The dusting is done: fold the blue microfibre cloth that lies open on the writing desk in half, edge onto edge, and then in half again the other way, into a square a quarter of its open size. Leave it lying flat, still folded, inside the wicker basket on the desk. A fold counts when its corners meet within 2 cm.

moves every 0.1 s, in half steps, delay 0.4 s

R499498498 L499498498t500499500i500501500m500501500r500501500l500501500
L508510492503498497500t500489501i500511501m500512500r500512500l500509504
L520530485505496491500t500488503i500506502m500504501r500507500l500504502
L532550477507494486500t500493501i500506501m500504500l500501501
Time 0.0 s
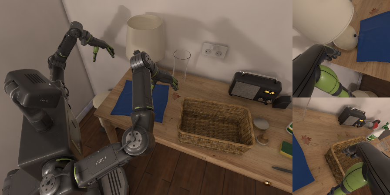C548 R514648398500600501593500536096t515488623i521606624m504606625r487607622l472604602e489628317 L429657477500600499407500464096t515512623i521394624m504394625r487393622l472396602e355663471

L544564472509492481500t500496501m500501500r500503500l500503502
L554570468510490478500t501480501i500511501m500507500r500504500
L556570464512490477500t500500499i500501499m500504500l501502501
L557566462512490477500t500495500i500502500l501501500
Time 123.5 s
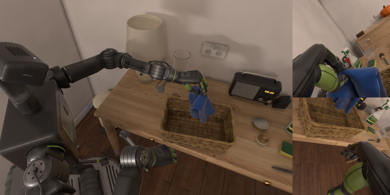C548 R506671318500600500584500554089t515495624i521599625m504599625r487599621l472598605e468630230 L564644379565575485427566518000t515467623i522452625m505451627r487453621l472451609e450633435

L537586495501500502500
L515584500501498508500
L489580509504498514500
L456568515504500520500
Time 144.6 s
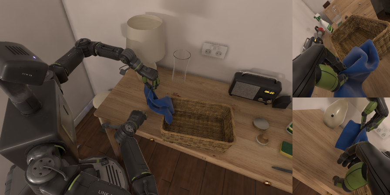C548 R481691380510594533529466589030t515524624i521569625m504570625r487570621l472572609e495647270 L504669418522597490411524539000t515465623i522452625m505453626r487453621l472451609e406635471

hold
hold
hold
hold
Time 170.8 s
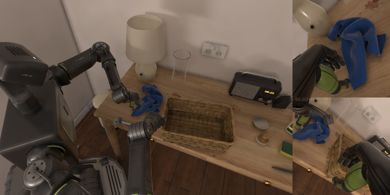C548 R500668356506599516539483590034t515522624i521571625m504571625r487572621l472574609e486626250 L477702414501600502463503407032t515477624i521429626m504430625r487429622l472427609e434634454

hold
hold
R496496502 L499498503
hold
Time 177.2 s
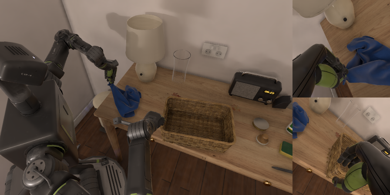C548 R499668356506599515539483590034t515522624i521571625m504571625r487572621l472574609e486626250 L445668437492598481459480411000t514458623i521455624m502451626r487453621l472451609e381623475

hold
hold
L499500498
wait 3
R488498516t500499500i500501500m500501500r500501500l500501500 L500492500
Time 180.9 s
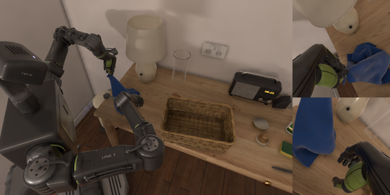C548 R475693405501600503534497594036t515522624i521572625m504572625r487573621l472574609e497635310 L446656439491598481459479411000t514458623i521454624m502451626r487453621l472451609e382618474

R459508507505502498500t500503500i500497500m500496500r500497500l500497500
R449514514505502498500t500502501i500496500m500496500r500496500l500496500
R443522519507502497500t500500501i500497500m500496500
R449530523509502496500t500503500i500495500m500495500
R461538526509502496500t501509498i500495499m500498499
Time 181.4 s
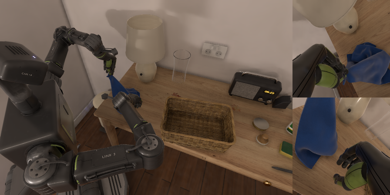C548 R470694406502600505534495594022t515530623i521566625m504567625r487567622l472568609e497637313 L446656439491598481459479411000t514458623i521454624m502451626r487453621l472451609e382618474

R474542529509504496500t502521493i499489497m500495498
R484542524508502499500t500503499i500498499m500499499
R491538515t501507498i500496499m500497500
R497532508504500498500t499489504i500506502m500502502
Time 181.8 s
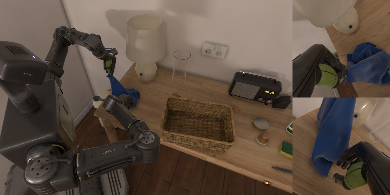C548 R459702412505599511535488593011t515534623i521560625m504561625r487562622l472564609e494644321 L446656439491598481459479411000t514458623i521454624m502451626r487453621l472451609e382618474

R499522503
R502512499
Rm500501500
hold
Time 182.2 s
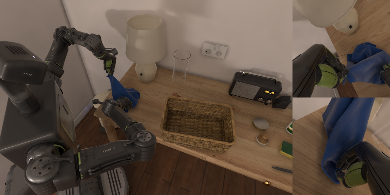C548 R458710416505599514536485592002t516541622i521556624m504559625r487562622l472564609e491651325 L446656439491598481459479411000t514458623i521454624m502451626r487453621l472451609e382618474

hold
Rt499498500
R499500498
R499504498t499497500
R499506498t499497501
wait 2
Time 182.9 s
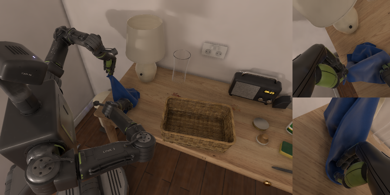C548 R458711416506599515536484592013t515533624i521561625m504561625r487562622l472564609e491653325 L446656439491598481459479411000t514458623i521454624m502451626r487453621l472451609e382618474

hold
hold
R502504499498502501500t500494501i500503500m500502500r500502500l500503500
R503504501t500490501i500505500m500505500r500505500l501505500
R502504504496500502500t500489501
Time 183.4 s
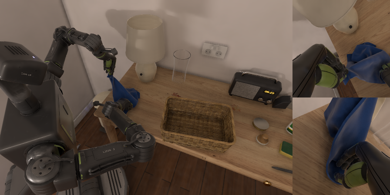C548 R458712416506599515536484592013t515533624i521561625m504561625r487562622l472564609e491653325 L446656439491598481459479411000t514458623i521454624m502451626r487453621l472451609e382618474

R502504504t500488501i500505500m500505500r500505500l500505500
R502504504496500502500t500487501i500504500m500504500r500504500l500504500
R502504504496500502500t500486500i500505500m500505500r500505500l500505500
R502504504496500500500t500485500i500504500m500504500r500504500l500504500
R501504502t500484500i500506500m500505500r500505500l500505500
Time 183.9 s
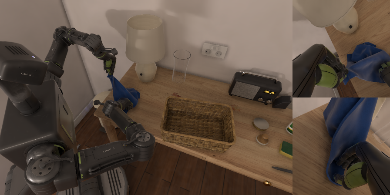C548 R459712417505599513536486592023t515528624i521566625m504566625r487567622l473569610e490652326 L446656439491598481459479411000t514458623i521454624m502451626r487453621l472451609e382618474

R501504502498500501500t501486500i500506500m500504500
R501504502496500502500t501485500i500508500m500505500r500505500l500505500e496512502
R501504502i500507500e496518500
R501504502498500501500i500506500e494522501
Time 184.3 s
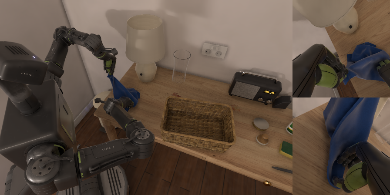C548 R459712419504599510537489592037t515520624i521571625m504572625r487573622l472575610e490651328 L446656439491598481459479411000t514458623i521454624m502451626r487453621l472451609e382618474

R500504500t500494501i500502500m500499500r500497500l500497500
Rt500507501i500496500m500497500r500494500l500494500
Rt501518499i500490499m500495499
Rt501527495i500487498m500494498
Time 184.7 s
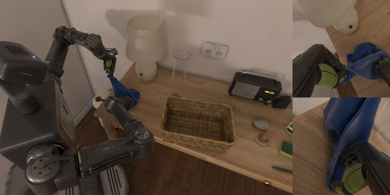C548 R460712420503600508537491593050t515512623i521577625m504576625r487577622l472579610e489653328 L446656439491598481459479411000t514458623i521454624m502451626r487453621l472451609e382618474

Rt501520497m500494499r500496500l500496500
Rt500507499i500495500m500495500r500494500l500494500
Rt500497502m500496501r500493500l500493500
Rt499494502m500497500r500494500l500494500
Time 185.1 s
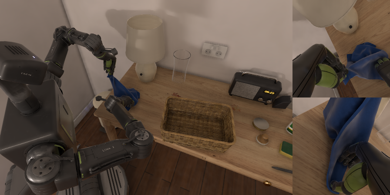C548 R460712420503600507537492593036t516521624i521571624m504573625r487572622l472574610e489653328 L446656439491598481459480411000t514458623i521454624m502451626r487453621l472451609e382618474

Ri500500501m500497500r500495500l500495500
Rr500496500l500496500
Rt500495502
Rt500497501i500499500m500498500r500498500l500498500
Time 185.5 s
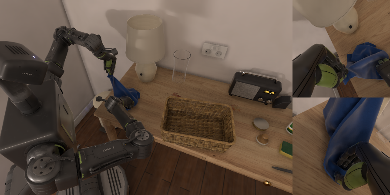C548 R460712420503600508537492593017t516534622i521564624m504567625r487565622l472567610e489654328 L446656439491598481459479411000t514458623i521454624m502451626r487453621l472451609e382618474

R499502498496500502500t500503500i500496499m500497500
R499504498493500503500t500508498i500494499m500495500r500498500l500498500e494508507
R499506498t500506499e493518503
R499506498498500501500t500502500i500498500r500498500l500498500e494520501
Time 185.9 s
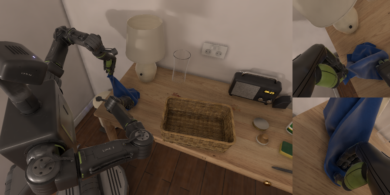C548 R460712420503600508537492593018t516531623i521564625m504565624r487561622l472563610e489654328 L446656439491598481459479411000t514458623i521454624m502451626r487453621l472451609e382618474

R499504498498500501500t500498501r500497500l500497500e496516500
Rt500497501
Rt500496502i500501501
Rt500495502
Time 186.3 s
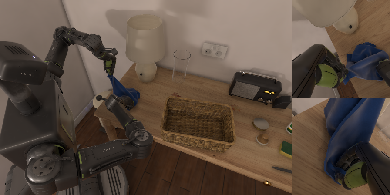C548 R460712420502600505537495593008t515537622i521559624m504560624r487558622l472560610e488656328 L446656439491598481459479411000t514458623i521454624m502451626r487453621l472451609e382618474

Rm500500501r500499500l501499500
Rt500502499i500497499m500497500r500498500l501498500
Rt502516494i500490497m500494498
Rt503529486i499483493m501490496
Rt504532483i499482492m501490496r500499500
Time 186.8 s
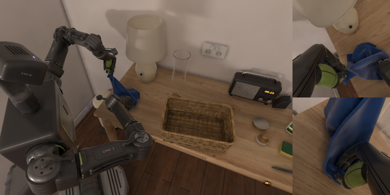C548 R460712420501600504537495593008t516536623i521558625m504559625r487556622l472557610e488657328 L446656439491598481459479411000t514458623i521454624m502451626r487453621l472451609e382618474

Rm501490496r500499500l500499500
R500504496t505531483i500481492m500490496r500498500l500498500
Rt505531483m500489496
R498504496i499480491r500498500l500498500
Rt502532482i492482492m501490496r500498500l500498500
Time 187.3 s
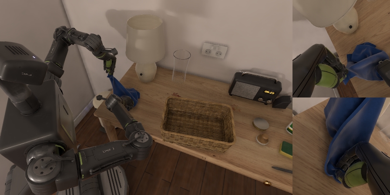C548 R460712420501600504537495593001t515540622i519556624m504556624r487554622l473556610e488657328 L446656439491598481459479411000t514458623i521454624m502451626r487453621l472451609e382618474

Rm501491496r500498500l500497500
Ri496479491m501490496r500498500
Rt504532482r500498500
Rm501490496
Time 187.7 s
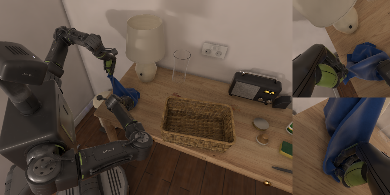C548 R460712420501600505537495593000t517542621i525555624m504553623r487552622l473554610e488657328 L446656439491598481459479411000t514458623i521454624m502451626r487453621l472451609e382618474

Ri498477490l500499500
Rt505533481i499477489r500499500
Rm501489495
Ri498477489r500499500l500499500
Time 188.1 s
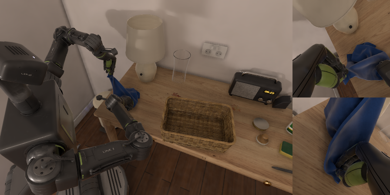C548 R459712420501600505536495593000t516542622i520555625m504552624r487549622l473551610e488657328 L446656439491598481459479411000t514458623i521454624m502451626r487453621l472451609e382618474

R498498496
R500488496e499504498
R501472493e501500497
R503452492e505486498
R505438491e510468498 L498494496
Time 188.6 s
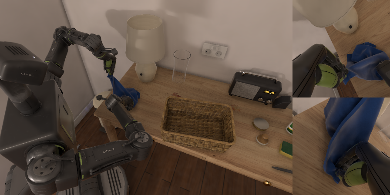C548 R460712420501600505537495593000t517541622i522555626m505552624r487548622l472550610e488656328 L446656439491598481459479411000t514458623i521454624m502451626r487453621l472451609e382618474

R506434489498500501500e512460497
R513434485496500502500 L498494496
R520434485496500502500 L498494496
R524436485496500502500 L500490496
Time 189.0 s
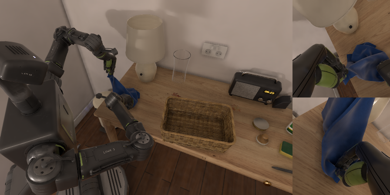C548 R460705419501600504537496593000t517541622i522555626m506552624r487548622l472549610e489654327 L446656439491598481459479411000t514458623i521454624m502451626r487453621l472451609e382618474

R527438486495500502500 L498490496
R531440486495500502500 L498490496
R532438488494500501500i498476489 L498488496
R532438488 L498486496
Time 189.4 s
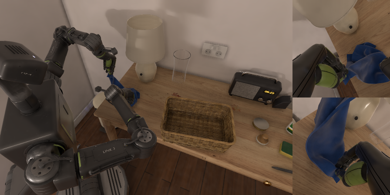C548 R464691416500600502537498593000t517541622i522555626m506552624r487548622l472549610e492645325 L446655439491598481459479411000t514458623i521454624m502451626r487453621l472451609e382618474

R533440490496500502500 L498486496
R534440492495500502500t504535480i498476488m499489495r500499500 L498486495
R533440494495500502500 L498482495
R533440494496500502500 L498480496
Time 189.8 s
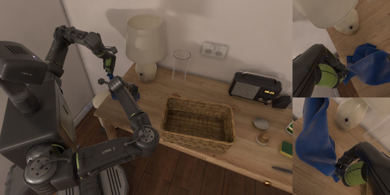C548 R470678414499600498537502593000t517541622i521555626m506552624r487548622l472549610e494636322 L446653439491598481459479411000t514458623i521454624m502451626r487453621l472451609e382617474

R535440495496500502500t504536480i497475488m502489495e497476503 L497478497
R538442496496500502500 L498476495
R537444499496500502500i497474488 L498474495e498486496
R537442499496500502500t504536479m503489495 L498474495e496480495
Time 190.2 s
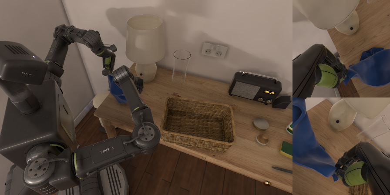C548 R478666413498600495537506593000t517541623i522555626m502550625r487547622l472549610e494629321 L446650438491598481459480411000t514458623i521454624m502451626r487453621l472451609e383616473

R535442500496500502500m503489494 L498472495e496480495
R535442500t504537478i497473487 L499470494e498480495
R537442499t504538478m503489494 L499470494e494474492
R536444497 L499468494e492474492
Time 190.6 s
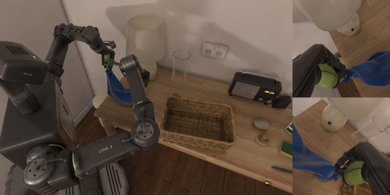C548 R486654413496600492537509593000t517541623i522555626m502550625r487547622l472549610e493623322 L445645438491598481459480411000t514458623i522454624m502451626r487453621l472451609e383613472

R532448499 L499468494e494474492
R526460499 L499474494e492478492
R517472499 L500480496e493484494
R508484499 L498486496e497492497
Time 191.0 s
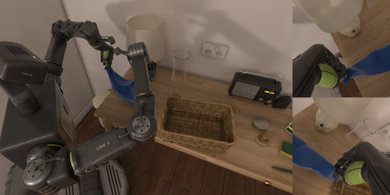C548 R494641413496599490537510592000t518541623i522555627m505550626r487547622l472549610e491617324 L445639437491598482459480411000t514458623i522454624m502450626r487453621l472451609e382607471

Le497496499
hold
hold
hold
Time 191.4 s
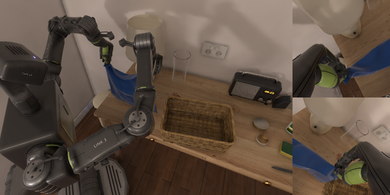C548 R499634413496599491537510592000t519541624i523556627m508550626r487547622l472549610e489613326 L445634437491598482459480411000t514458623i522454624m502450626r487453621l472451609e381603469

hold
hold
hold
hold
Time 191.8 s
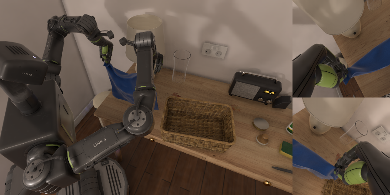C548 R499634413496599491537510592000t519541624i523556627m508550626r487547622l472549610e489613326 L445634437491598482459480411000t514458623i522454624m502450626r487453621l472451609e381603469

hold
hold
hold
hold
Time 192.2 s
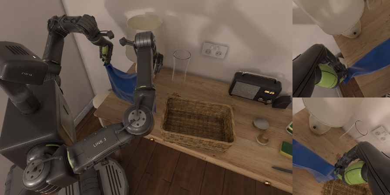C548 R499634413496599491537510592000t519541624i523556627m508550626r487547622l472549610e489613326 L445634437491598482459480411000t514458623i522454624m502450626r487453621l472451609e381603469

hold
hold
hold
hold
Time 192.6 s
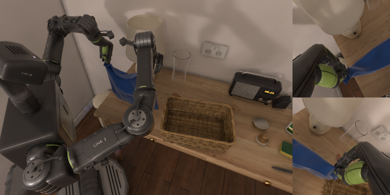C548 R499634413496599491537510592000t519541624i523556627m508550626r487547622l472549610e489613326 L445634437491598482459480411000t514458623i522454624m502450626r487453621l472451609e381603469

hold
R506498493
R513498490
R521498488
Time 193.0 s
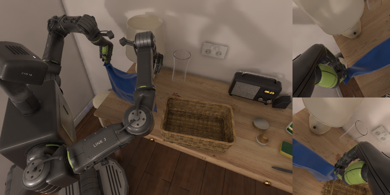C548 R499634413496599491537510592000t519541624i523556627m508550626r487547622l472549610e489613326 L445634437491598482459480411000t514458623i522454624m502450626r487453621l472451609e381603469

R521496488
R517496488
R511498491
hold
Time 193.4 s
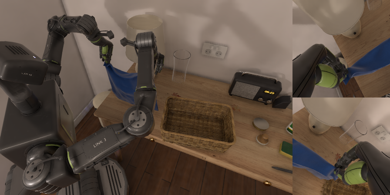C548 R502634412496599491537510592000t519541624i523556627m508550626r487547622l472549610e490613325 L445634437491598482459480411000t514458623i522454624m502450626r487453621l472451609e381603469

hold
hold
hold
hold
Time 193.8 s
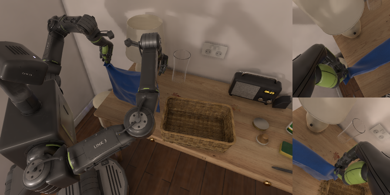C548 R505634411496599491537510592000t519541624i523556627m508550626r487547622l472549610e490614324 L445634437491598482459480411000t514458623i522454624m502450626r487453621l472451609e381603469

hold
hold
hold
hold
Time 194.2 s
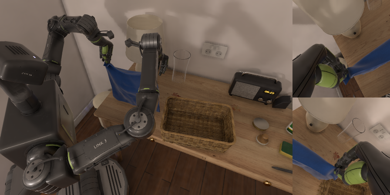C548 R505634411496599491537510592000t519541624i523556627m508550626r487547622l472549610e490614324 L445634437491598482459480411000t514458623i522454624m502450626r487453621l472451609e381603469

hold
hold
hold
hold
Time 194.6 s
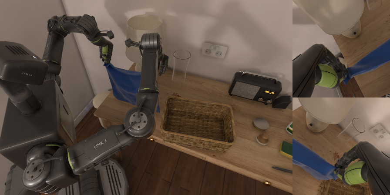C548 R505634411496599491537510592000t519541624i523556627m508550626r487547622l472549610e490614324 L445634437491598482459480411000t514458623i522454624m502450626r487453621l472451609e381603469

hold
R494498487496498502500 L494498487
R489498474493498503500 L487498475498500501500e494490496
R485496461491500504500 L479498463e490480491
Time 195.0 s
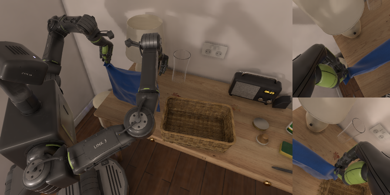C548 R505634411496599491537510592000t519541624i523556627m508550626r487547622l472549610e490614324 L445634437491598482459480411000t514458623i522454624m502450626r487453621l472451609e381603469

R482498453488500503500 L475498454498500501500e494480492
R482500453486500504500 L475500454e501484493
R482502460489500505500 L480502459498500501500e502488495
R485506467493500503500 L484506468496500502500
